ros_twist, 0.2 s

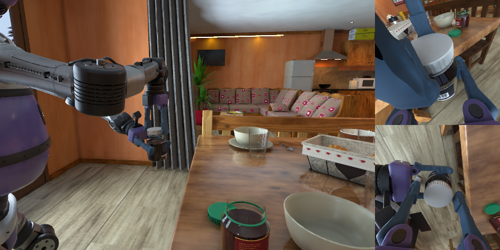R 482 -309 150, 0 0 -100, 24 -97 0, 74. L 483 -324 85, 26 -91 -31, -96 -28 0, 71. Camera 119 -955 317, 60 77 -21, 79 -62 0

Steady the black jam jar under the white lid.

right_twist: {linear: {x: -0.005, y: -0.008, z: -0.001}, angular: {x: 0.00, y: 0.00, z: 0.61}}
right_gripper: {position: 0.074}
left_twist: {linear: {x: 0.000, y: 0.000, z: 0.000}, angular: {x: 0.00, y: 0.00, z: 0.00}}
left_gripper: {position: 0.062}
